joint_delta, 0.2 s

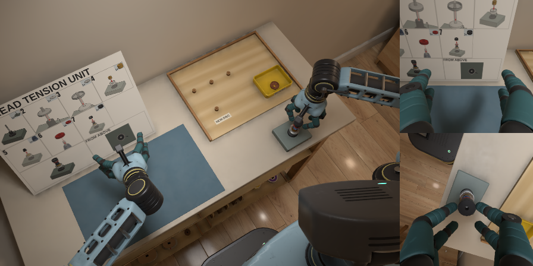R joints 54 78 -57 126 -97 91 -159, 379 -302 101, 0 1 -100, 91 41 0, 29, tips 19 -22 131, 19 23 132, -19 22 131, -19 -23 131. L joints 72 69 -87 132 -159 66 -10, 530 222 151, 82 0 -57, 0 -100 0, 112, tips 19 66 131, 19 -66 131, -19 -66 131, -19 66 131. Torso joints 623. Base. Camera 109 214 1062, 36 -21 -91, -50 -86 0

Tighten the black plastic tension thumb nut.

R500500500500500500500492t500505500i500497500m500495500r500505500
